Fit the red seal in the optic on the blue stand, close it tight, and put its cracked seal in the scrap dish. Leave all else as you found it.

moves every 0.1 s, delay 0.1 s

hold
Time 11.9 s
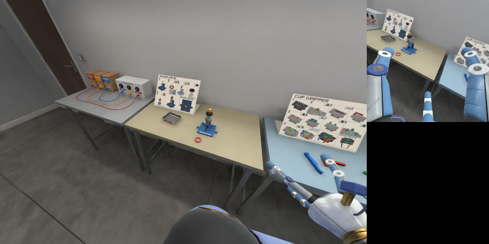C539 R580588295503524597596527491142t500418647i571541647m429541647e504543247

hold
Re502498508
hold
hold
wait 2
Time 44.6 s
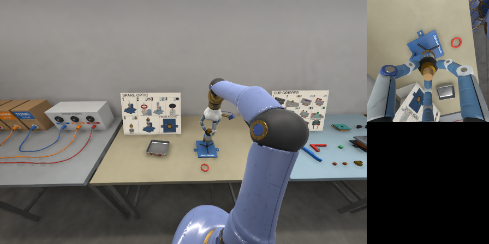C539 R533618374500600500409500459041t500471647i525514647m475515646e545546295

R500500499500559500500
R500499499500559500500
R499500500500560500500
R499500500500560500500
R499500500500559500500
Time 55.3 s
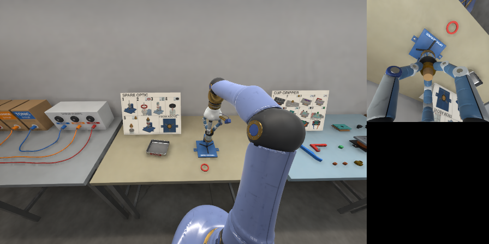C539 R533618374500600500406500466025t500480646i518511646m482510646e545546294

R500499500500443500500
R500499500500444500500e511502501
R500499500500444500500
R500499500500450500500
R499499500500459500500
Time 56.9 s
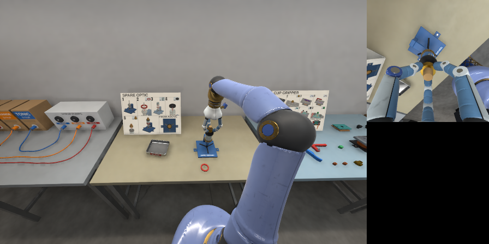C539 R533615374500600502509502400025t500480647i518511646m482511646e550547294

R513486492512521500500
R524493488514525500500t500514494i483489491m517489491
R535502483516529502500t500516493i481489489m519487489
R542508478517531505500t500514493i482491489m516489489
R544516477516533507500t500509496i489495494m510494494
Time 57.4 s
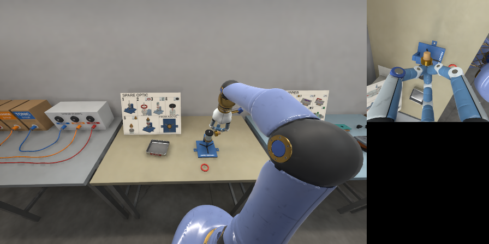C539 R548614368503596527462526411000t500491642i506502640m494503640e540538272

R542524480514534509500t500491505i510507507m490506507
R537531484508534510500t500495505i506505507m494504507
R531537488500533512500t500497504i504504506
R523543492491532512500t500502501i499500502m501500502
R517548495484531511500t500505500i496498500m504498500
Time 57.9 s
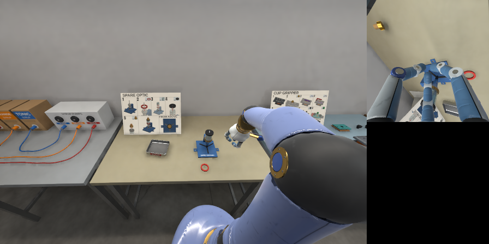C539 R566631361504595532414520453010t500488647i512507647m488507647e542538270

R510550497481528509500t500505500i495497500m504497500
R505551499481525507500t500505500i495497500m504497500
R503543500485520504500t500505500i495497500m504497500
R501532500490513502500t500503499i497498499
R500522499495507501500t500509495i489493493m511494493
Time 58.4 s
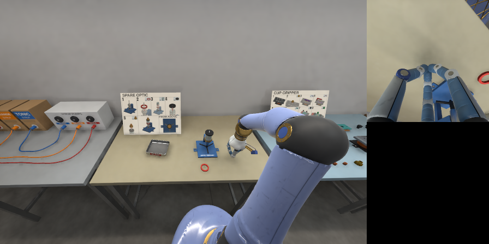C539 R569655359500600502401500489000t500493647i507504648m493504648e558548291

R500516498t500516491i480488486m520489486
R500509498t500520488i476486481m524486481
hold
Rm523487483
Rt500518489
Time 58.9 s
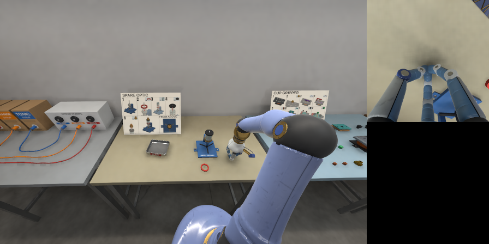C539 R569659359500600500400500491000t500494646i505504646m494503646e559549293

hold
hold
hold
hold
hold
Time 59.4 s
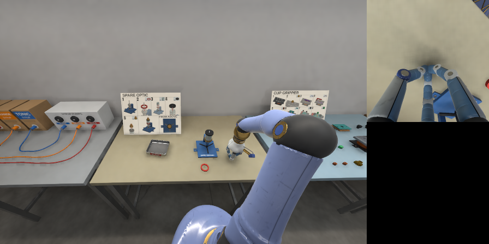C539 R569659359500600500400500491000t500494646i505504646m494503646e559549293

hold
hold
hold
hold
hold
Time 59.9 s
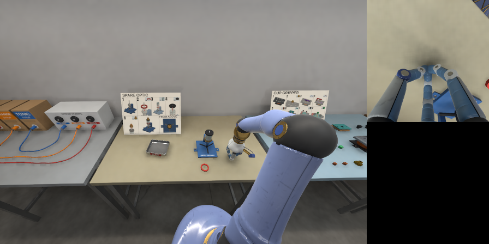C539 R569659359500600500400500491000t500494646i505504646m494503646e559549293

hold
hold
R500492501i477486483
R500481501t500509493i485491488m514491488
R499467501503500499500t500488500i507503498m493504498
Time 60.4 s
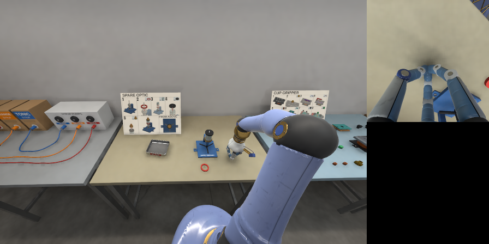C539 R569656359500600501400500491000t500494646i505504647m494503646e558548292

R498458500505500499500t500471500i525514500m475514500
R496452499508500498500t500473501i529517501m472517501
R494451500509500498500t500477501
R489451503510500498500t500489500
R486453507510500498500
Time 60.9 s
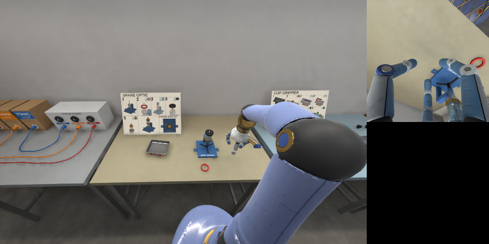C539 R566631360504599515400505492060t500462647i533519647m467519646e547540276

R484457509510500498500
R484462509510500498500
R486470506509500498500
R490479503507500498500
R495489501
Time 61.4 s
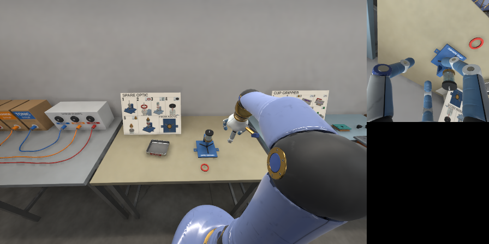C539 R559613364508595532401510493064t500460647i535520646m466520646e537538266

hold
hold
R500500500
R501500499
R507501493500503501500
R514502485499506502500
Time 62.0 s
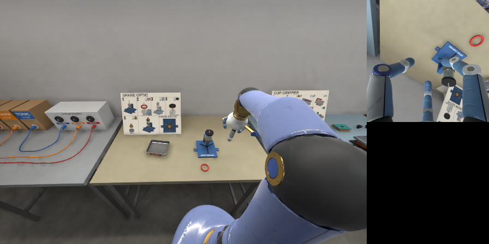C539 R559612362508594532401510495064t500460647i535520646m465520646e536537265

R522502476498508502500
R529502469498510501500
R534504464498512502500
R536506462497512502500
R537506462497513502500
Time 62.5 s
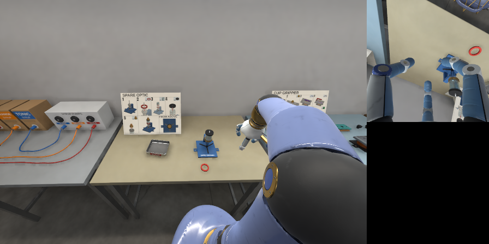C539 R575614346510596528401506513064t500460647i535520646m465520646e532537259

R537505462497514501500
R537506462496515501500
R537507462496515501500
R536506461497515501500
R536504459497515500500
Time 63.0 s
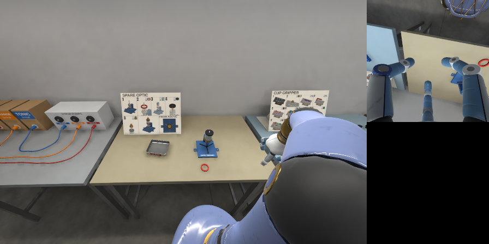C539 R595617326513597520408504538064t500460647i535520646m465520646e531537257

R536505459497515500500
R536507461497515500500
R536507462498514500500
R536506463498513500500
R535507465498512499500
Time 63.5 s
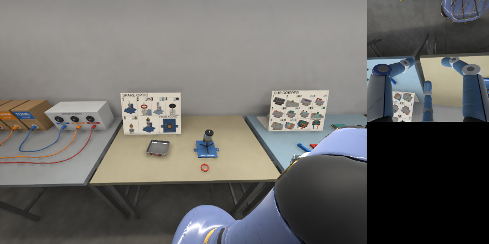C539 R614621305516598513421505561064t500460647i535520646m465520646e536537258

R533507467498512499500
R525505474498510499500
R517503483498508499500
R508501492499505499500
R503501497
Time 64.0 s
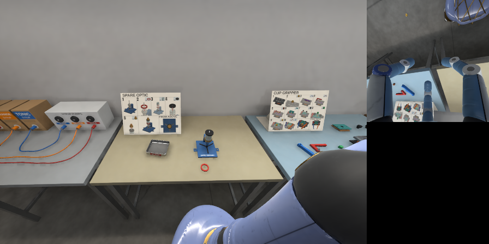C539 R626623293518598508432507573064t500460647i535520646m465520646e542537260

hold
hold
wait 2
R500499501
hold
hold
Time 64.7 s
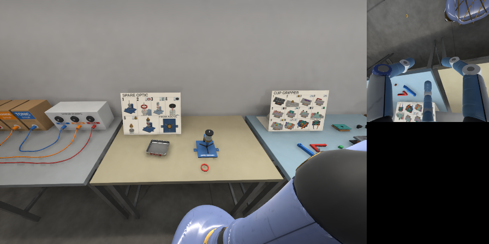C539 R626623293519598508432507573064t500460647i535520646m465520646e542537260

hold
R500509496500502499500
R502519492500504499500
R504530487500506499500
R506539483500507499500
R506544479500508498500
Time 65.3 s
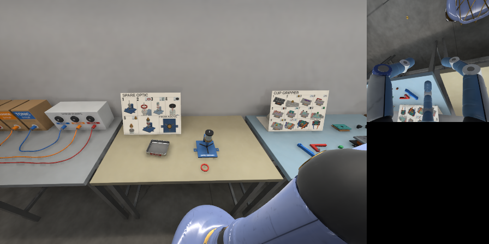C539 R627633289520598506437508577064t500460647i535520646m466520646e546538261

R506545478500508497500
R506548479501508497500e526506502
R507551480501509497500e532508502
R508550479501510497500
R508548478500510497500
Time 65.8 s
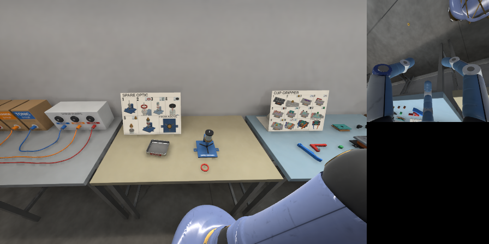C539 R631658278525597504450509586064t500460647i535520646m466520646e561542264

R509548477500511497500
R511548477501511497500
R511548477501511496500
R510547477501510496500
R508547477501510496500
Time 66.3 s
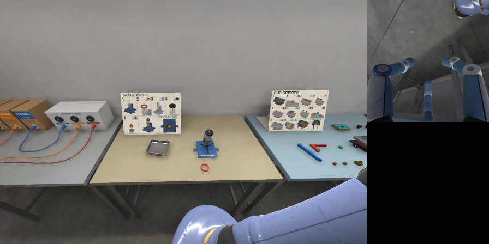C539 R637684266530595500468510594064t500460647i535520646m466520646e584553264

R507547477502511496500
R507547478502511496500
R507548479502510496500
R507548478501509496500
R506548478501509496500e530545480
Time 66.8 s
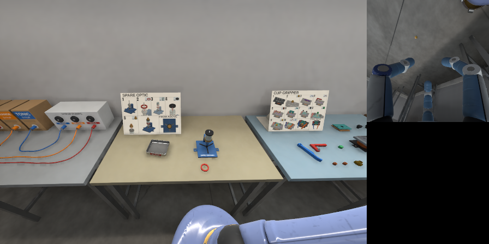C539 R641709255535594498486508599064t500460647i535520646m466520646e604573258

R506548478502509497500
R506549478502509497500
R507548479501508497500
R507544481501507497500
R506534486501506497500
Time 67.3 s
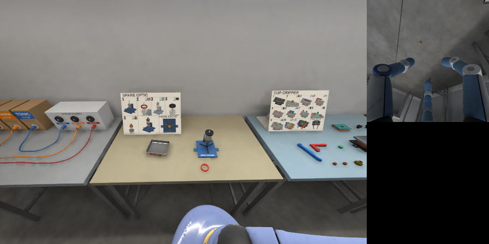C539 R645735243539592494502505600064t500460647i535520646m466520646e615598247

R504523491501505497500
R502512495
hold
hold
hold
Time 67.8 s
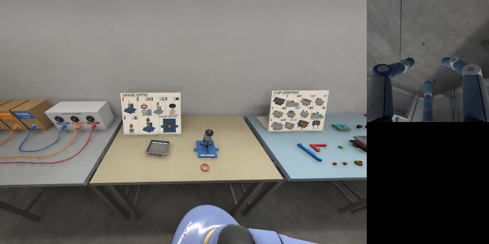C539 R646743240541591493508504600064t500460647i535520646m466520646e617605245

B500499500
B499496500
B498490500
B497484500
B496479500
B495475500
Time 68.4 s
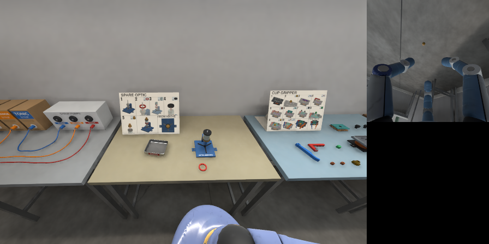C539 R646743240542591493508504600064t500460647i535520646m466520646e618605245

B494470500
B493466500
B492462500
B491459500
B491457500
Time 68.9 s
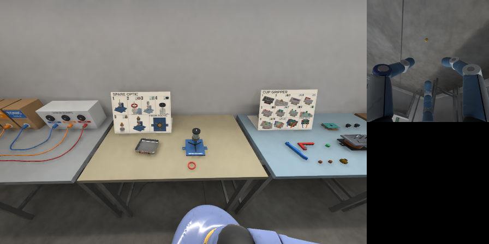C539 R646743240542591493508504600064t500460647i535520646m466520646e619605245

B491455500
B491454500
B490454501
B490453501
B491454500
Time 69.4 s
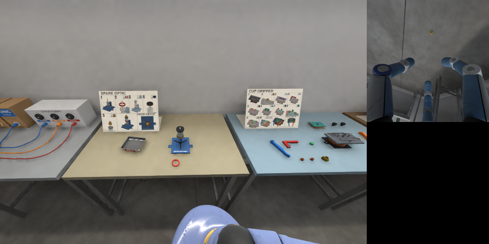C539 R646743240542591493508504600064t500460647i535520646m466520646e619605245

B491456500
B491459500
B492461500
B493464500
B494468500
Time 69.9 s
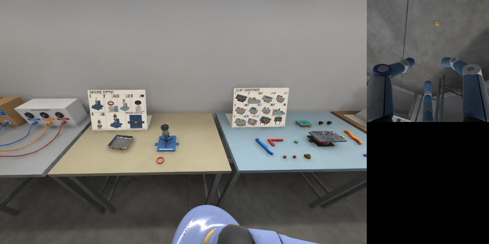C539 R646743240541591493508504600064t500460647i535520646m466520646e618605245

B494473500
B495478500
B496483500
B498488500
B499494501
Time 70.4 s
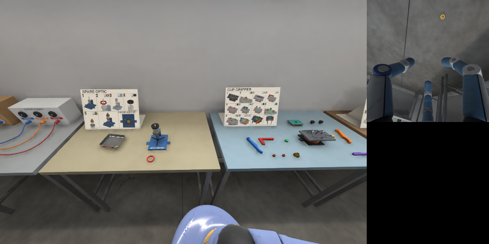C539 R646743240541591493508504600064t500460647i535520646m466520646e617605245

hold
hold
hold
hold
R500501500
R500504500e500505500
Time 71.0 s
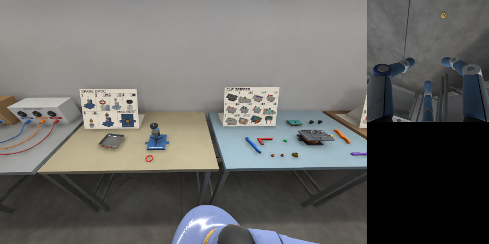C539 R646743240542591493508504600064t500460647i535520646m466520646e617605245

R500508500e500508500
R500511500e500512500
R500514500e500514500
R500518500e500518500
R500521500e500521500
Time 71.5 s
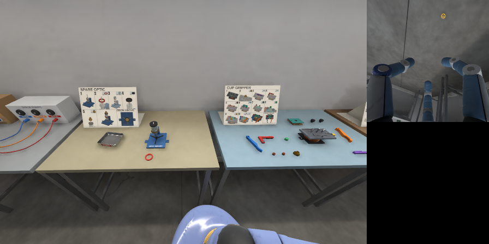C539 R646744240541591493508504600064t500460647i535520646m466520646e617607245

R500523500e500523500
R499526500e501526500
R500523500e501523500
R500519500e500519500
R500519500e500520500
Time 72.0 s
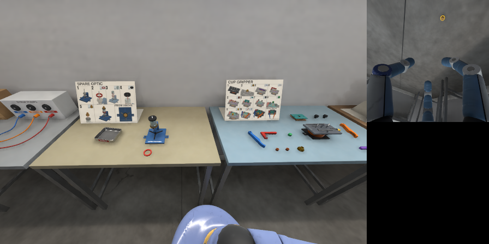C539 R646745240541591493508504600064t500460647i535520646m466520646e617608245

R500519500e500519500
R500518500e500518500
R500517500e500518500
R500517500e500518500
R500518500e500518500
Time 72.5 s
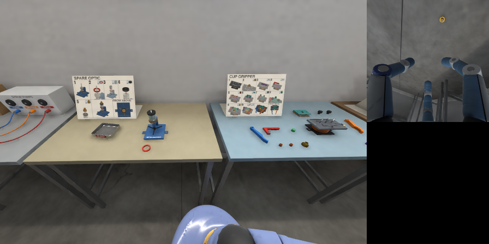C539 R646745240542591493508504600064t500460647i535520646m466520646e617608245

R500519500e500519500
R500519500e500519500
R500517500e500517500
R500516500e500516500
R500515500e500516500
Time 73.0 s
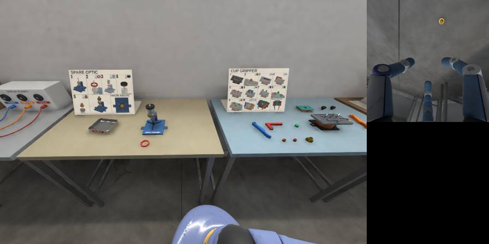C539 R646745240542591493508504600064t500460647i535520646m466520646e617608245

R500516500e500516500
R500516500e500516500
R500516500e500516500
R500516500e500516500
R500516500e500516500
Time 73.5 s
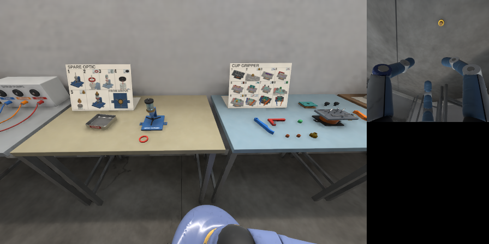C539 R646745240542591493508504600064t500460647i535520646m466520646e617608245

R500516500e500516500
R500515500e500516500
R500516500e500516500
R500516500e500516500
R500516500e500516500
